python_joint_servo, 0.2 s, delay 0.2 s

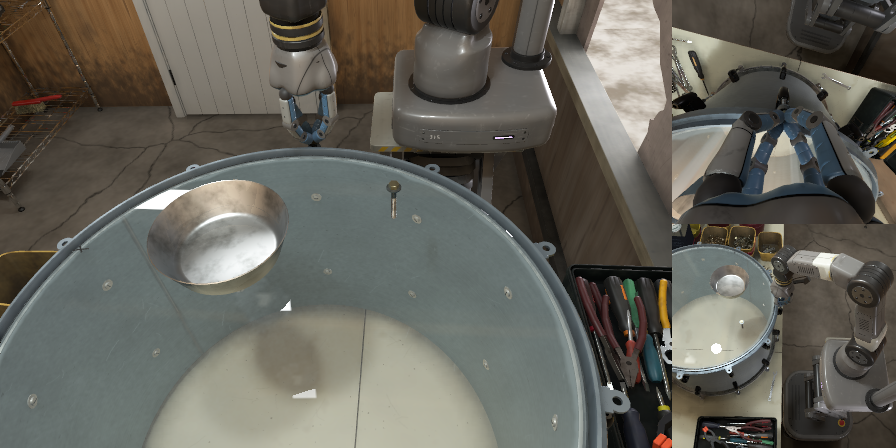R joints 36 12 105 0 63 -94, 302 -202 379, 0 0 -100, 52 85 0, 3, tips 0 -8 123, 10 0 124, 0 8 123, -9 0 124. Torso joints 330. Camera 822 -83 751, -68 -13 -72, -11 99 -8
arm.servo_j([0.623, 0.213, 1.834, -0.002, 1.096, -1.640])
arm.gripper.move(0.003)
arm.move_thumb(0.000, -0.008, 0.123)
arm.move_index(0.010, 0.000, 0.124)
arm.move_middle(0.000, 0.008, 0.123)
arm.move_ring(-0.009, 0.000, 0.124)
torso.move(0.330)

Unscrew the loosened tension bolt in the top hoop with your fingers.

arm.servo_j([0.623, 0.216, 1.832, -0.003, 1.097, -0.750])
arm.move_index(0.008, 0.000, 0.123)
arm.move_middle(0.000, 0.008, 0.124)
arm.move_ring(-0.008, 0.000, 0.124)
